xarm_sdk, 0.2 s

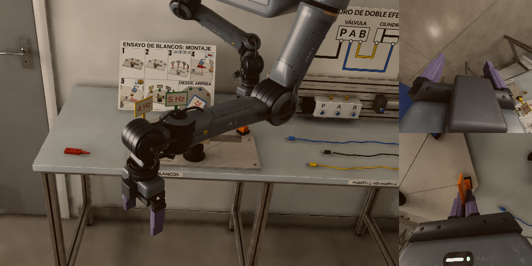R -239 -172 105, 0 0 -100, -100 -2 0, 9. L 518 183 242, 0 0 -100, 0 -100 0, 94. Base. Camera 949 779 925, -60 -61 -53, -74 67 7
right.set_servo_cartesian([-239.1, -171.9, 104.9, 180.0, -0.1, -88.9])
right.set_gripper_position(79)
left.set_servo_cartesian([518.5, 183.1, 241.7, 180.0, 0.0, 0.0])
left.set_gripper_position(850)
base.move(0.0, 0.0, 0.0)

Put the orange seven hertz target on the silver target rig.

right.set_servo_cartesian([-239.0, -172.2, 104.1, 179.8, 0.0, -88.8])
right.set_gripper_position(287)
left.set_servo_cartesian([518.6, 183.2, 241.9, 180.0, 0.0, 0.0])
base.move(-0.2, -0.1, 0.0)
